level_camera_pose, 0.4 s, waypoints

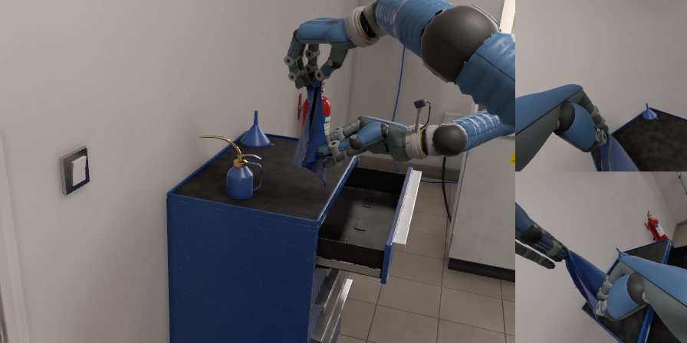R 199 491 1409, -93 34 -12, -13 0 99, 0, tips 26 64 199, 36 86 201, 7 81 200, -22 81 194. L 156 309 1456, -15 90 42, 76 38 -52, 0, tips 26 -63 198, 37 -85 201, 7 -80 198, -22 -81 194. Camera 840, 1 37 93, 100 -4 0
R550623602407534488487500599000t500500500i500500500m500500500r500500500 L539577614485590542576538448000t500500500i500500500m500500500r500500500

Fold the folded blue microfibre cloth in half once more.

R551623604408536487485499599000t505537484i500477491m501489494 L539578614t504467487i498524490m501507497
